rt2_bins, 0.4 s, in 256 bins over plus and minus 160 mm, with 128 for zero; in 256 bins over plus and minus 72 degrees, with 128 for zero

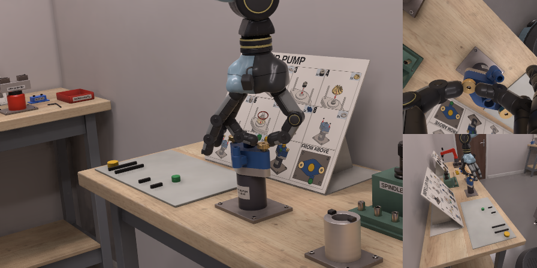R 694 -499 997, 1 0 -100, -80 61 0, 17, tips 0 -23 158, 30 101 173, 0 18 159, -30 103 173. Base. Camera 224 -1652 1334, 28 93 -24, 95 -31 -8

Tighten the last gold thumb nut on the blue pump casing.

0 128 128 128 128 128 128 212 128 124 128 128 129 128 128 132 128 128 129 127 128 128 128
